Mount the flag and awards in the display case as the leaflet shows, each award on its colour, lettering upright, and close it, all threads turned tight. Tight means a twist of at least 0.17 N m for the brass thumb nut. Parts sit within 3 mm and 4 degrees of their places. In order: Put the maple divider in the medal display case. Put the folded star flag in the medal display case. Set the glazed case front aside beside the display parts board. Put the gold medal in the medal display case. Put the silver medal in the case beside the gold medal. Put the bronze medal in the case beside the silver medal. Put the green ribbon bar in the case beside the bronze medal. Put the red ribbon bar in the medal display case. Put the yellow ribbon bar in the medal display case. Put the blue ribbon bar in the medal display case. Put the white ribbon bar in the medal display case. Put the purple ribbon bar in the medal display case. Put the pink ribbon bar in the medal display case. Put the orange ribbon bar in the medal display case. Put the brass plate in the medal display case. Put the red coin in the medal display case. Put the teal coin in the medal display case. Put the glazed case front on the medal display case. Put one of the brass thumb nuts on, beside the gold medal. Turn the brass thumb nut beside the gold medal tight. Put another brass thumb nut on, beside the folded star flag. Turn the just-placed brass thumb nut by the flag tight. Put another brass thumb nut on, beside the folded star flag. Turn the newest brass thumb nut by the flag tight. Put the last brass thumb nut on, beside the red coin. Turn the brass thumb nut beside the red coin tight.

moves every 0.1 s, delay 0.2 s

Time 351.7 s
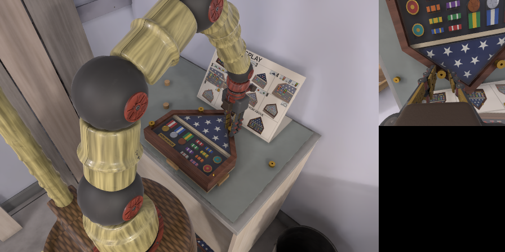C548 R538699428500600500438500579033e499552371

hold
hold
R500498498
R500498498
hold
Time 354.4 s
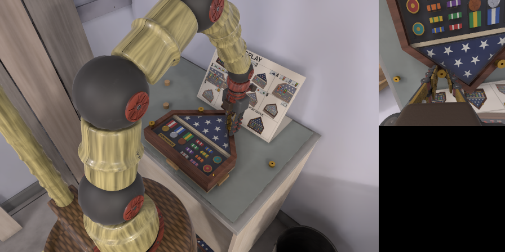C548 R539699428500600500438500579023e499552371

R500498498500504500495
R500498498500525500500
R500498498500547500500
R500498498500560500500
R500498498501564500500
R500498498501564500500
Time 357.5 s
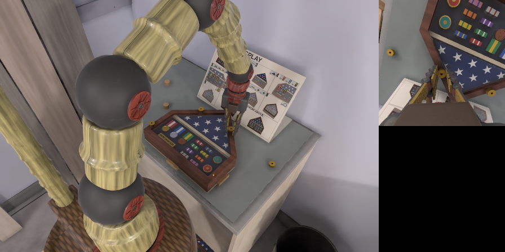C548 R539700428500600500407500537023e499552372

hold
R500498498500496500500
R500498498500475500500
R500498498500452500500
R500499499500438500500
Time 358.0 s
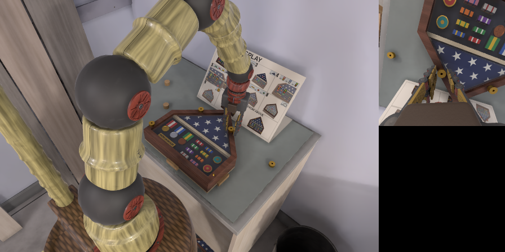C548 R539699428500600500407500538031e499551372

R500499499500436500500
R500499499500436500500
R500498498500436500500
R500498498500435500500
R500498498500435500500
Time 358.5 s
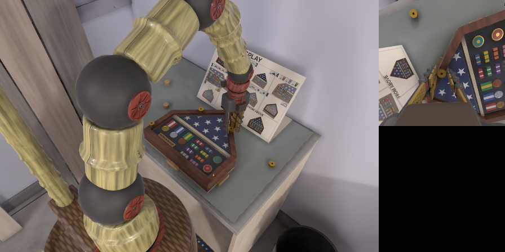C548 R539700428500600500417500444031e499551372

R500498499500435500500
R500498499500436499500
R500498499500436499500
R500499498500436500500
R500499498499435500500
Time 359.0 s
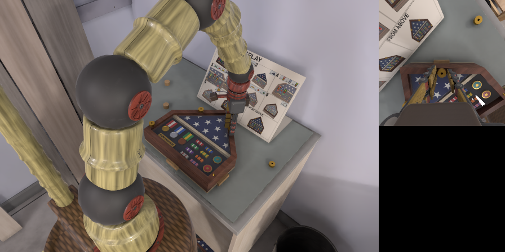C548 R539699428500600500515500401031e500551372

R501499498500435499500
R500498499500435499500
R500498498500436500500
R500498499499436500500
R500498499500436500500
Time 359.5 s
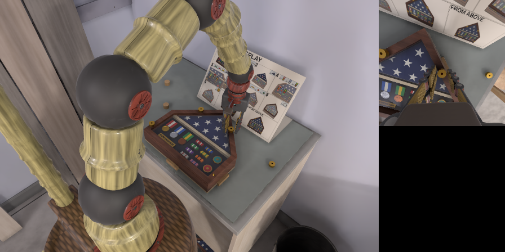C548 R539700428500600500596500471031e500551372

R500498499500436499500
R500498498500436499500
R500498498500435500500
R500498499500435500500
R500499499500436500500
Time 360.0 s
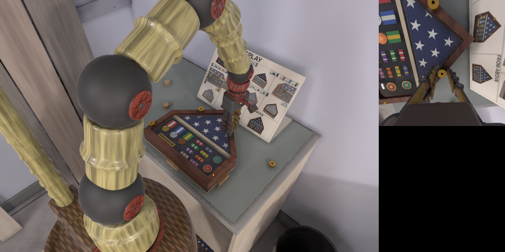C548 R539700428500600500576500565031e500551372

R500499499500436499500
R500498499500435499500
R500498498500439500500
R500498498500461500500
R500498498500484500500
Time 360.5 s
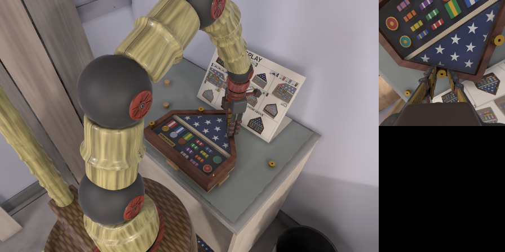C548 R539700428500600500463500593031e500551372

R500498499
hold
hold
R500498498500500500488
hold
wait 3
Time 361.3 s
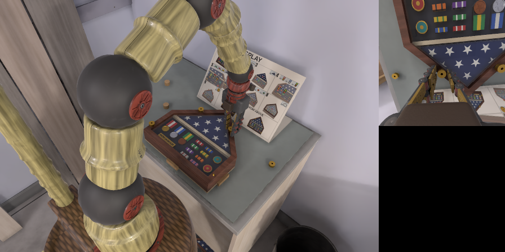C548 R539699428500600500433500574031e500551372

hold
hold
hold
R500499499500514500495
R500499499501537500500
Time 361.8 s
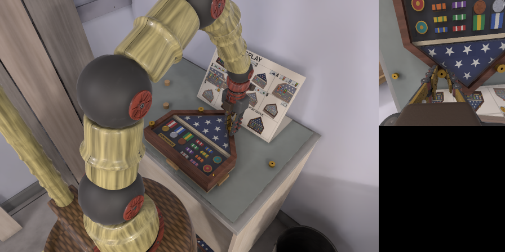C548 R539699428500600500433500574023e500551372

R501499499501556500500
R501499498501563501500
R501499498500565501500
R500499498500565500500
R500499498500565500500
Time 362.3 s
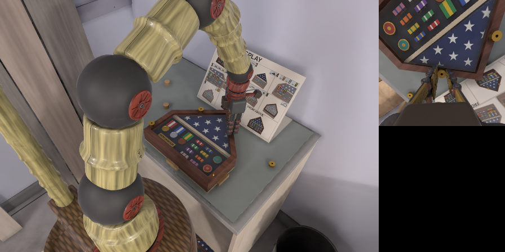C548 R539699428500600500492500600023e500551372

R500499498500564500500
R500499497501564501500
R500499497501564501500
R500499497500565501500
R499499497500565501500
